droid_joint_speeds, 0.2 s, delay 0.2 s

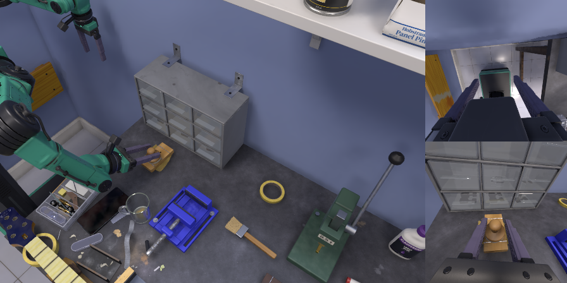R joints 48 128 -119 116 -101 -41 5, 266 -465 815, 88 -19 -44, -20 -98 1, 40. L joints 97 14 -88 97 98 -93 83, 435 -43 924, 0 0 -100, 0 -100 0, 80. Torso joints 681. Camera -156 -1008 1704, 51 35 -79, 58 -81 1

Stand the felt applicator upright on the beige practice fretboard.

[-0.04, 0.04, 0.01, 0.02, -0.03, -0.01, 0.04, 0.38, 0.00, 0.00, 0.00, 0.00, 0.00, 0.00, 0.00, 0.00, 0.000]
